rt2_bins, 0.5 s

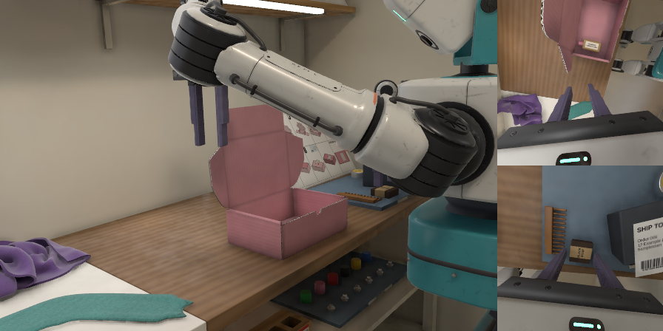R 417 -404 59, -1 0 -100, -5 -100 0, 66. L 491 204 256, 0 0 -100, -95 -32 0, 39. Base. Camera -168 806 380, 67 -72 -20, -74 -67 -4

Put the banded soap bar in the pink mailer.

0 128 128 106 128 128 128 123 128 128 128 128 128 128 176 128 128 128
